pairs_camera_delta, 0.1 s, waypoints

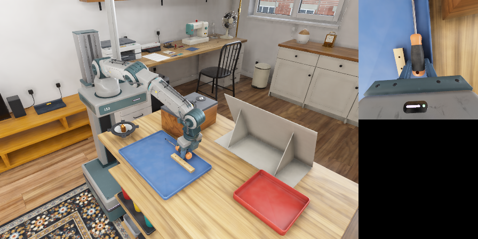R 33 163 1050, -13 74 66, 78 -33 53, 33. Base. Camera 718, 0 -85 -53

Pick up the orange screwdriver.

position x=+0 y=+0 z=+0 rotation rx=+0.2 ry=+0.1 rz=+0.2 grip=-2 | base forward=+0 left=+0 turn_left=+0.0
